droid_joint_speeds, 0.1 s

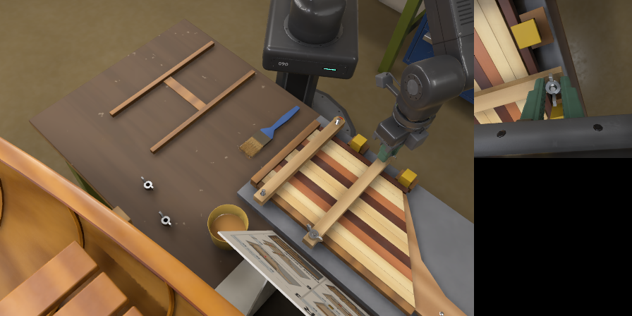R joints -29 37 92 0 51 168, 504 168 73, 0 0 -100, -65 76 0, 18. Torso joints 447. Base. Camera 1040 -97 846, -52 -6 -85, -14 99 2

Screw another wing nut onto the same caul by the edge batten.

[0.00, 0.01, -0.01, 0.00, 0.00, 0.00, 0.55, 0.000, 0.000, 0.000, 0.00]
